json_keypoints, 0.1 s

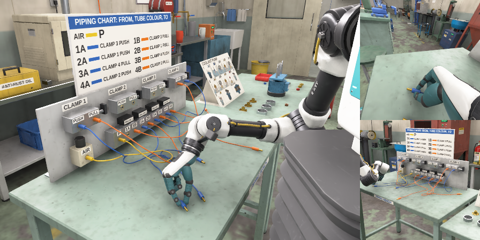R 369 -211 17, -15 45 -88, 95 33 1, 0, tips 16 35 124, 16 56 126, 7 45 63, -10 42 56, -22 42 51. Base. Camera 394 428 528, -3 -92 -38, -100 3 1
{"arm": {"points": [386.7, -264.4, 123.0, 359.6, -213.9, 17.1, 378.7, -207.3, 17.3], "thumb": [15.7, 34.9, 124.4], "index": [16.0, 55.7, 125.7], "middle": [6.5, 44.6, 62.8], "ring": [-10.1, 42.2, 56.1], "little": [-21.8, 41.8, 51.0]}, "base": [0.0, 0.0, 0.000]}

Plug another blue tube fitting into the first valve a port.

{"arm": {"points": [386.6, -264.5, 128.2, 359.6, -213.9, 22.3, 378.5, -207.3, 22.5], "thumb": [16.8, 40.9, 123.4], "index": [17.0, 49.7, 123.7], "middle": [6.5, 44.6, 64.3], "ring": [-10.2, 42.7, 57.2], "little": [-21.2, 41.3, 51.5]}, "base": [0.0, 0.1, 0.000]}
